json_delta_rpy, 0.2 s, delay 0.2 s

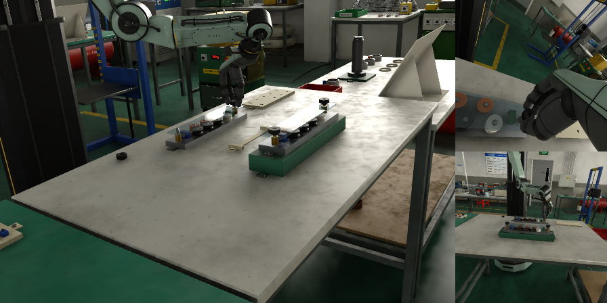R 370 396 62, 0 0 -100, -95 31 0, 20, tips 19 35 149, 31 74 151, 8 75 150, -13 48 79. Base. Camera 1269 -639 435, -63 69 -37, 76 65 -6

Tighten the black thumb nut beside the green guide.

{"arm": {"position": {"x": 0.4, "y": -0.4, "z": 0.0}, "rotation": {"roll": -0.2, "pitch": 0.1, "yaw": -13.0}, "grip": 0.04, "middle": {"middle_x": 0.1, "middle_y": -1.1, "middle_z": -0.5}, "ring": {"ring_x": 0.0, "ring_y": 0.1, "ring_z": -1.4}}}
